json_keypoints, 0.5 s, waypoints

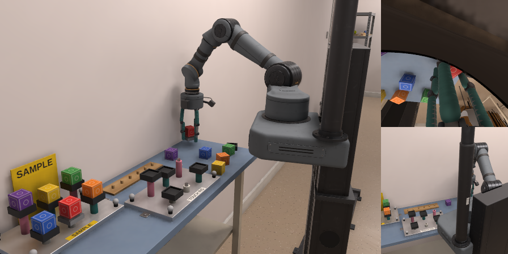R 466 -306 42, 1 0 -100, 74 -67 1, 57. Base. Camera 46 1133 543, 27 -92 -29, -96 -28 0
{"arm": {"points": [465.2, -305.4, 161.7, 437.5, -280.0, 41.5, 494.6, -331.0, 41.9]}, "base": [0.0, 0.0, 0.000]}

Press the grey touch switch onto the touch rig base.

{"arm": {"points": [439.5, -214.6, 227.6, 410.3, -192.8, 107.5, 469.7, -235.7, 107.6]}, "base": [0.0, -0.2, 0.000]}
